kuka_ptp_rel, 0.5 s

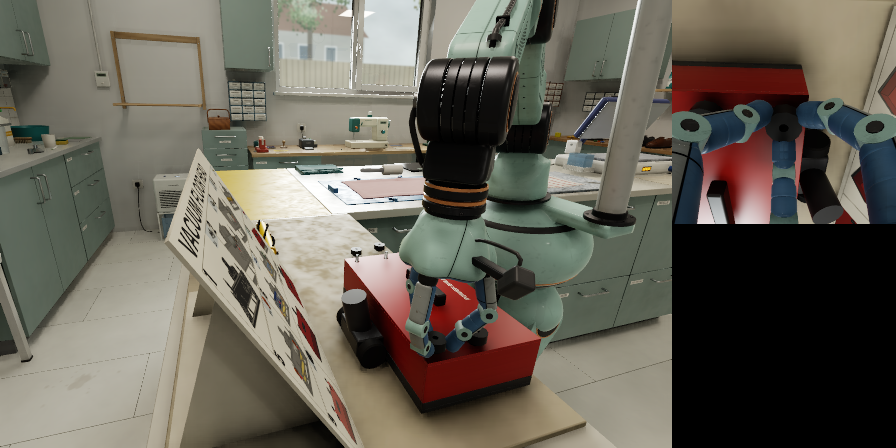R joints -41 50 66 -4 61 71, 475 423 103, 0 0 -100, 88 -48 0, 19, tips 0 -17 146, 14 10 146, -15 9 146. Torso joints 311. Base. Camera 690 705 353, -30 -90 -33, -95 31 2

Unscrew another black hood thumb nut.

PTP_REL {A1 -0.04, A2 0.04, A3 -0.12, A4 0.04, A5 0.14, A6 -58.77}
GRIP(4.4)
